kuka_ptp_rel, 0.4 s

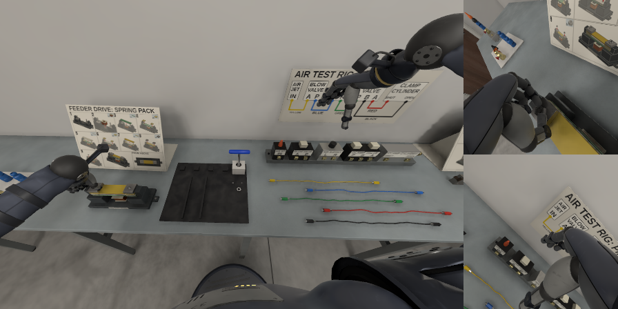R joints 3 111 11 117 95 -60 34, 467 -380 357, 0 0 -100, 100 0 0, 96, tips 15 -12 123, 21 106 124, 4 106 125, -13 107 122, -28 104 102. L joints 41 66 -51 103 33 -88 93, 518 454 88, 1 0 -100, -51 -86 0, 5, tips 18 -32 106, 18 -60 108, 6 -44 66, -10 -40 59, -21 -40 53. Torso joints 767. Base. Camera 127 -14 620, 65 -12 -75, -18 -98 0

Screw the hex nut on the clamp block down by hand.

R: PTP_REL {A1 -0.25, A2 0.12, A3 0.13, A4 -0.10, A5 0.06, A6 0.11, A7 -0.01}
L: PTP_REL {A1 -3.98, A2 10.48, A3 -0.39, A4 1.13, A5 9.63, A6 29.61, A7 -30.18}
L: GRIP(0.0)
L: SET_middle({middle_x 0.0, middle_y 0.0, middle_z -2.4})
L: SET_ring({ring_x 0.0, ring_y -0.4, ring_z -1.0})
L: SET_little({little_x -0.4, little_y -1.2, little_z -1.9})
